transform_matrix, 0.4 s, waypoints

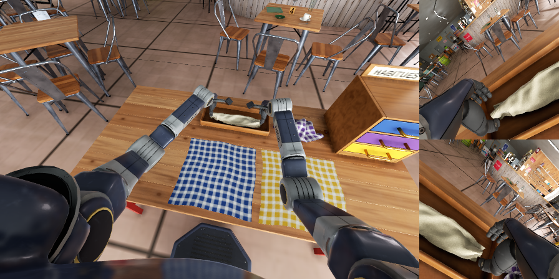R 711 -137 70, 11 0 -99, 99 0 11, 49, tips 15 15 125, 21 79 125, 4 79 125, -13 80 121, -28 82 109. L 717 123 68, 11 0 -99, -99 0 -11, 49, tips 15 -15 124, 21 -79 125, 4 -79 125, -13 -79 122, -27 -81 110. Base. Head 12 54. Camera 106 15 660, 57 12 -82, 20 -98 0
right matrix: 0.000 0.994 0.107 0.711 1.000 0.000 0.001 -0.137 0.001 0.107 -0.994 0.070; gripper: 0.049; thumb: 0.015 0.015 0.125; index: 0.021 0.079 0.125; middle: 0.004 0.079 0.125; ring: -0.013 0.080 0.121; little: -0.028 0.082 0.109
left matrix: -0.002 -0.994 0.107 0.717 -1.000 0.002 0.000 0.123 0.000 -0.107 -0.994 0.068; gripper: 0.049; thumb: 0.015 -0.015 0.124; index: 0.021 -0.079 0.125; middle: 0.004 -0.079 0.125; ring: -0.013 -0.079 0.122; little: -0.027 -0.081 0.110
base: 0.000 0.000 0.000
head: 0.201 0.949

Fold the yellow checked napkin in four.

right matrix: 0.001 0.985 0.175 0.699 1.000 -0.001 0.000 -0.144 0.000 0.175 -0.985 0.117; gripper: 0.050; thumb: 0.015 0.014 0.125; index: 0.021 0.080 0.125
left matrix: -0.002 -0.984 0.176 0.706 -1.000 0.002 0.000 0.135 0.000 -0.176 -0.984 0.116; gripper: 0.050; thumb: 0.015 -0.014 0.124; ring: -0.013 -0.080 0.122
head: 0.199 0.949
